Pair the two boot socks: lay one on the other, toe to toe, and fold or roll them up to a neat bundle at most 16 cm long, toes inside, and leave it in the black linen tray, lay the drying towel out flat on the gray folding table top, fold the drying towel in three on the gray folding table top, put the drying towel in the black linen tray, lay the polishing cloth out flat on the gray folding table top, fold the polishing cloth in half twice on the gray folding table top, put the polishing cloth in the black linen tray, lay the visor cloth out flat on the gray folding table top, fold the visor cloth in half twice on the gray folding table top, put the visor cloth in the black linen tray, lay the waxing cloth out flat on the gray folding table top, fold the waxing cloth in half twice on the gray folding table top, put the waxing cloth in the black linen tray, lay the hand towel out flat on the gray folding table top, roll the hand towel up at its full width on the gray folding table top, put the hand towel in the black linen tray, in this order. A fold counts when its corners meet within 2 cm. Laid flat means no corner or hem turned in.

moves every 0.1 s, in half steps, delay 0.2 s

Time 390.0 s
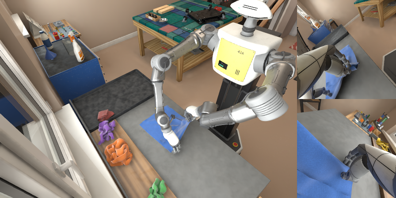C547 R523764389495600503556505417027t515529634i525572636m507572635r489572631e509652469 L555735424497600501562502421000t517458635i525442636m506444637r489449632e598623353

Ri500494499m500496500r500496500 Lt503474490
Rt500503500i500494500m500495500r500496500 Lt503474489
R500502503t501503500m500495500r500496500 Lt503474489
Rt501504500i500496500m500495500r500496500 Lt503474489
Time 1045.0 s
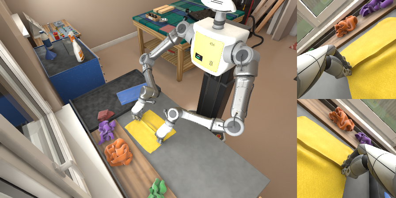C547 R463764449498600502424500435000t516538635i525553635m507554636r489552632e483704555 L502761403498600497576503565000t516463636i525448635m507447636r489442631e605709387

Rt502515496 Lt502484496m499505498
Rt502515496 Lt502484496
Rt502515495 Lt502485495
Rt502520493i498491496m500493497 Lt502480493i496509496m500506497
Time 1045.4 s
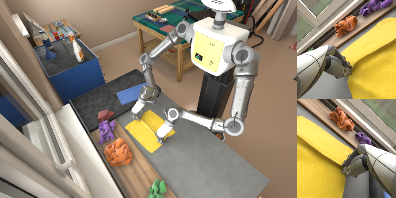C547 R464764450498600502424500435000t517540635i525555636m506555636r489552632e483704555 L502761403498600497576503565000t516461636i526448635m506448636r489449631e605709387

Rt503524491i497488495m500492496 Lt503476491i496511495m500507496
Rt503525491 Lt503475491i496512495
Rt503524491 Lt503475491
Rt503524491 Lt503476491
Rt503524491 Lt503476491
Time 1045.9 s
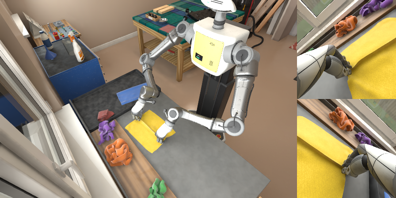C547 R463764450498600502424500435000t517540635i524555636m507555636r489552632e483704555 L502761403498600497576503565000t517460635i526448635m507447636r489449631e605709387

Rt503524491 Lt503476491
R500502503t503524491 L501502498t503476491
R500494503t503524491 L501494498t503476491
R502482501t503524491 L501480498t503476491
R502466501500500500500t503524491 L500464500500500500500t503476491
R502458501t503524491 L500456500501500498500t503476491
R502456501t503524491 L500454500t503476491
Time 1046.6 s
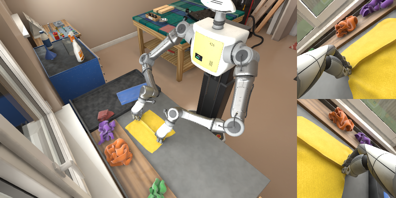C547 R463763450498600502424500435000t517541635i524555636m507555636r489552632e483704555 L502760402498600497576503565000t517460635i526448635m507447636r489449631e605708386

R500458500501500498500t503524491 L500456497t503476491
R498458499501502498500t503524491i498487495 L498456496501502498500t503476491e487476484
R497456498t503524491 L496456495t503476491
R497454498500502500500t503524491e482476490 L496456495500502500500t503476491
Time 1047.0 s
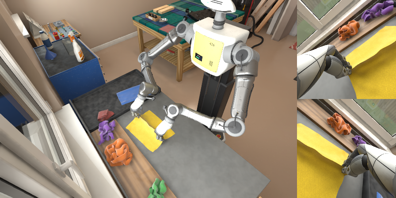C547 R463754450499600502424500435000t517541635i524555636m507555636r489552632e480701556 L502751402499600498576502565000t517460635i526448635m507447636r489449631e604705384

R497454498t503524491m499491496 L493456495t503476491
R492454497500502500500t503524491 L492456494498502499500t503476491
R492458497t503524491 L491456492498504499500t503476491
R491460496500502500500t503524491 L488458489t503476491
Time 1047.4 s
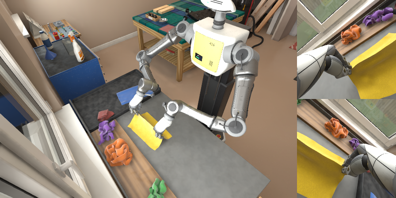C547 R462745449499600502423500437000t517541635i524555636m507554636r489552632e477696555 L500742401499600498577502564000t517460635i526448635m507447636r489449631e602701381

R492462494502504501500t503524491 L486464488500502500500t503476491
R490466493t503524491 L485466487500502500500t503476491
R487470491500504500500t503524491 L481470485500504500500t503476491e482474487
R480474486500504500500t503524491 L477474481500504500500t503476491
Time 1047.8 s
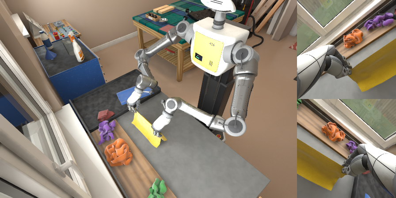C547 R460737448499600502421501438000t517541635i524555636m506554636r489552632e474693553 L497734399499600498578502562000t517460635i526448635m507447636r489449631e599697378

R480478486500504500500t503524491 L474478482500504500500t503476491
R484482489t503524491 L477482484t503476491
R490488493t503524491 L485488490t503476491
Rt503524491 Lt503476491
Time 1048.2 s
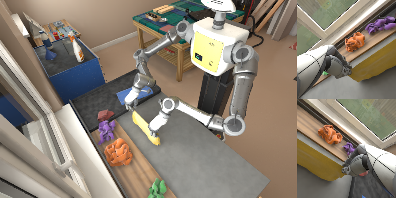C547 R456732445499600503420501440000t517541635i524555636m506554636r489552632e473690549 L492728395500600498580501560000t517460635i526448635m507447636r489449631e595692376

Rt503524491 L502496501t503476491
Rt503524491 Lt503476491
Rt503524491 Lt503476491
R502500501500502500500t503524491 Lt503476491
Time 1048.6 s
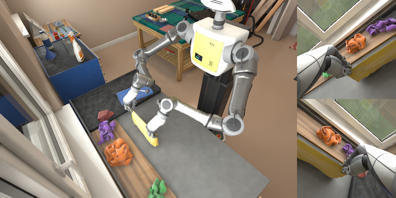C547 R455730444499600502420501440000t517541635i524555636m506554636r489552632e472689548 L490727393500600498580501560000t517460635i526448635m507447636r489449631e594691376

Rt503524491 Lt503476491
Rt503524491 Lt503476491
Rt503524491 L502498501500502500500t503476491
Rt503524491 Lt503476491
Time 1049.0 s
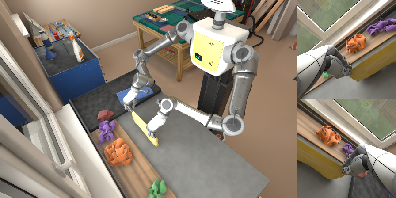C547 R455730444499600502419501441000t517541635i524555636m506554636r489552632e472690548 L490727393500600498580502560000t517460635i526448635m507447636r489449631e594691376

Rt503524491 Lt503476491
Rt503524491 Lt503476491
Rt503524491 Lt503476491
Rt503524491 Lt503476491
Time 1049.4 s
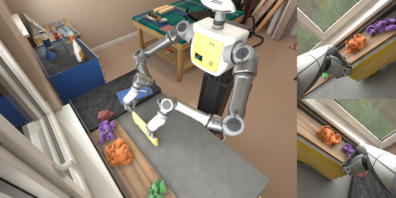C547 R455730444499600502419501441000t517541635i524555636m506554636r489552632e472690548 L490727393500600498581501559000t517460635i526448635m507447636r489449631e594691376

Rt503524491 Lt503476491
Rt503524491 Lt503476491
Rt503524491 Lt503476491
Rt503524491 Lt503476491
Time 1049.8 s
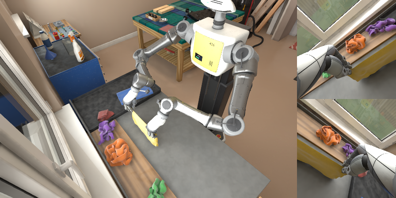C547 R455730444499600502419501441000t517541635i524555636m506554636r489552632e472690548 L490727393500600498581502559000t517460635i526448635m507447636r489449631e594691376

Rt503524491 Lt503476491
Rt503524491 Lt503476491
Rt503524491 Lt503476491
Rt503524491 Lt503476491
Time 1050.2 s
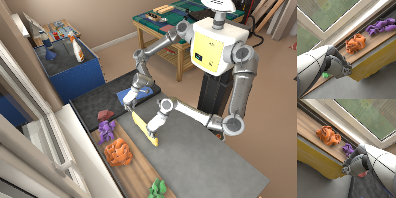C547 R455730444499600502419501441000t517541635i524555636m506554636r489552632e472690548 L490727393500600498581502559000t517460635i526448635m507447636r489449631e594691376

Rt503524491 Lt503476491
Rt503524491 Lt503476491
Rt503524491 Lt503476491
Rt503524491 Lt503476491
Rt503524491 Lt503476491
Rt503524491 Lt503476491
Rt503524491 Lt503476491
Rt503524491 Lt503476491
Rt503524491 Lt503476491
Rt503524491 Lt503476491
Rt503524491 Lt503476491
Rt503524491 Lt503476491
Rt503524491 Lt503476491
Rt503524491 Lt503476491
Rt503524491 Lt503476491
Rt503524491 Lt503476491
Rt503524491 Lt503476491
Rt503524491 Lt503476491
Rt503524491 Lt503476491
Rt503524491 Lt503476491
Rt503524491i498486495 Lt503476491
Rt503524491 Lt503476491
R503502502t503524491 L503502502t503476491
R508508506499500502500t503525490 L508508506499500502500t503476491
R515514510497500505500t503525490e505508511 L515514510497500505500t503476491
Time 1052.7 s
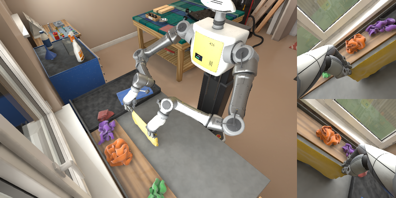C547 R455730444499600502419501441000t517541635i524554635m506554637r489552632e472690548 L490727393500600498581502559000t517460635i526448635m507447636r489449631e594691376

R521516515495500507500t503525490 L521518515495500507500t503476491
R526516518495500507500t503525490 L526520518497500505500t503476491
R530516521497500505500t503525490 L530518521497500505500t503476491
R530514521497500505500t503525490 L530516521495500507500t503476491
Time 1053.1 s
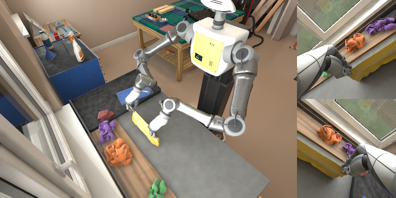C547 R458734446496600500419497441000t517541635i525554635m506554637r489552632e473691551 L493730395496600496581505559000t517460635i526448635m507447636r489449631e597694377

R530512521495500507500t503525490 L530514521495500507500t503476491
R531510522495500507500t503525490 L531512522495500507500t503476491e524514504
R534510524497500505500t503525490 L533510523497500505500t503476491
R533510523497500505500t503525490 L533510523497500505500t503476491
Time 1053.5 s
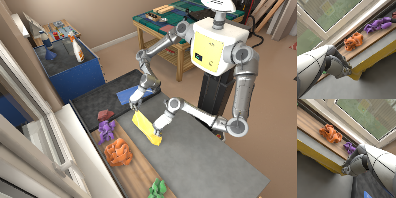C547 R463737450491600497419491441000t517541635i525553635m506554637r489552632e477696556 L499734400492599493580511559000t517460635i526448635m507447636r489449631e603698378

R533512523495500507500t503525490 L533512523497500505500t503476491
R531512522495500507500t503525490 L533512523495500507500t503476491
R530514521495500507500t503525490e513514519 L531514522495500507500t503476491
R528516519495500507500t503525490 L528518522495500507500t503476491
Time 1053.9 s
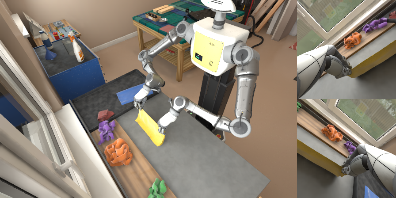C547 R470739455487599494420486442000t517541635i524553635m506554636r489552632e480700561 L506736404488599490580516558000t517460635i526448635m507447636r489449631e609702380

R528520519495500507500t503525490 L527520521495500507500t503476491e522516510
R526522518495500507500t503525490 L527520521494500508500t503476491
R526524516494500508500t503525490 L526522518494500508500t503476491
R526526516494500508500t503525490 L525524517494500508500t503476491
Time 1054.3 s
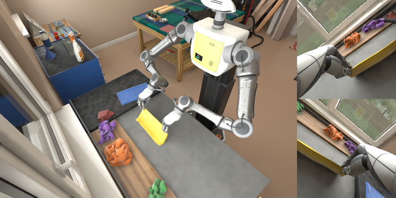C547 R475743459483598490421480442000t517541635i524553635m506554636r489552632e484704566 L511740409483597486579522558000t517460635i526448635m507448636r489449631e614706382

R526526518494500508500t503525490 L525526517494500508500t503476491
R526528518494500508500t503525490 L525526517494500508500t503476491
R525528517494500508500t503525490 L525526517494500508500t503476491e525514513
R525526517494500508500t503525490 L525524517494500508500t503476491
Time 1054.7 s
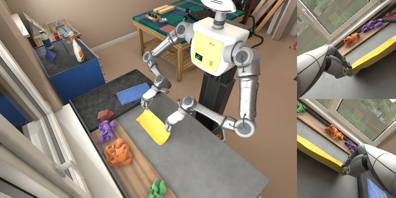C547 R480749462477596486422473443000t517540635i524553635m506554636r489552632e490708571 L516745412477596482577529557000t517460635i526448635m507448636r489449631e620710386

R526524518494500508500t503525490 L526526518494500508500t503476491
R526524518494500508500t503525490e522512520 L526526518494500508500t503476491
R526524518494500508500t503525490 L523524519494500508500t503476491
R526526518494500508500t503525490 L523524516494500508500t503476491
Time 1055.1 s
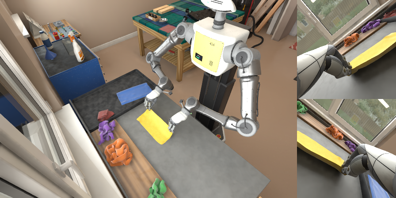C547 R485754466471594482424466445000t517540635i524553635m506554636r489552632e496712575 L521751416471593477575536555000t517460635i526448635m507448636r489449631e626714389

R526524518493500507500t503525491 L525524517494500508500t503476491
R526524518493500507500t503525491 L526526518494500508500t503476491e521510512
R526524518494500508500t503525490 L526524518494500508500t503476491
R522520518494500508500t503525490 L521520515495500507500t503476491
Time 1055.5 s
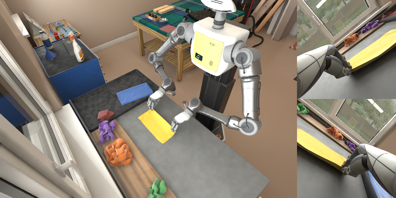C547 R490759469466591478426459446000t517540635i524553635m506554636r489552632e502715580 L526756420466590473573543554000t517460635i526448635m507448636r489449631e632717393

R515514513t503525490 L516514511497500505500t503476491
R510508507498500503500t503525490e502498504 L510508507498500503500t503476491
Rt503525490 L505502503t503476491
Rt503525491 Lt503476491
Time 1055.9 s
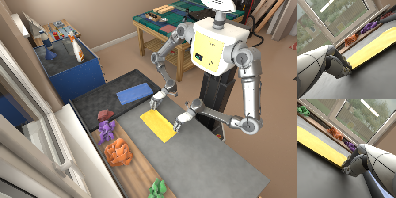C547 R493763472462589475428454448000t517541635i525553635m506553636r489552632e506717583 L530760422462588470571548552000t517460635i526448635m507448636r489449631e635719396

Rt503525491 Lt503476491
Rt503525491 Lt503476491
Rt503525490 Lt503476491
R502500504t502522491i498490496m500494496r500502500 L502498501t502478492i496509496m499505497r500498500
R504500505t500508496i500503500m500505499r500508500 L506498502t500491496i500494501m499494499r500491501
R509498508t498490499i500516501m500518499r500520501 L511496505t498508499i500483502m500482500r500478502
R514494512t497483500i500518500m500522500r500522501 L518492510t498515499i501478501m500478500r500477500
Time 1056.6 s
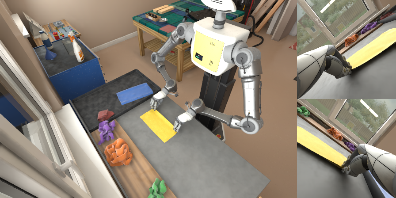C547 R494763472461589475428454448000t517541635i525553635m506554636r489552632e506717583 L530760423462588470570548552000t517460635i525448635m507448636r489448631e636719396

R517488517t497481500i500521499r500514500 L524486512t497518500i500479499r500483500
R521484522501500498500i500513499r500508499 L528482512501500498500t498510500i499487499m500491500r500493499
R521478526503500495500t499492500i500506500 L530476509503500495500i499495499e514492490
R512468528506500492500t500498500 L533470501506500492500
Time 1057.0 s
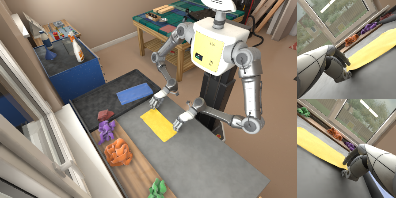C547 R496762475461589474428454448027t515529634i525571636m507574635r489574632e507717585 L533759424462588470570548552028t515472634i525428636m507427635r489425632e638719397

R499458529508500489500t500501500e476474520 L528460491508500489500
R486448527510500485500t500502500 L520448478509500487500
R476448520511500488500t500502500 L509446470509500487500
R468454512510500490500 L500452466508500489500e490468462
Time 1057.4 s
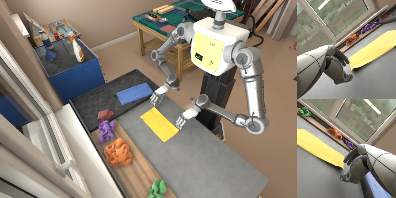C547 R498756481466592478426460446038t514523634i525577636m507577636r489577632e506714590 L539753424467591474573542554036t514476634i525423635m507424635r489423632e642716394

R472466505 L498466472506500492500
R486482502502500497500 L499482487
hold
R502498501
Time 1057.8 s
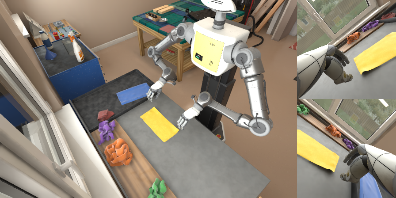C547 R493747484474595484423469444036t514524634i525577636m507577636r489577632e499707592 L540743418474595480576532556036t514476634i525423635m507423635r489423632e642710387

hold
L500500500
hold
R500500500 L500500497
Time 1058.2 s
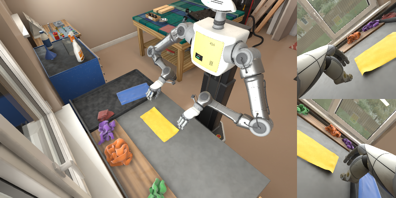C547 R492747484474595484423470444036t514524634i525577636m507577636r489577632e498707592 L540743418475595480576532556036t514476634i525423635m507423635r489423632e642710386

hold
hold
hold
R502500497500494500500t500498500i500503500m500503500r500503500 L502496497
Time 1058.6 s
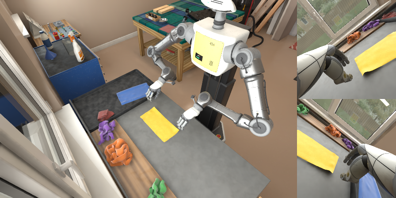C547 R492747484474595484423470444036t514524634i525577636m507577636r489577632e498707592 L540743417475595480576532556036t514476634i525423635m507423635r489423632e642710386

R502498490503486500500t499496500i500504500m500504500r500504500 L504492491501500498500
R503498482504478498500 L504488483502500497500
R503496478505472496500e463466494 L506486477502500497500
R504496476507470497500 L506482475502500497500
R503496475506470499500 L506482475502500497500
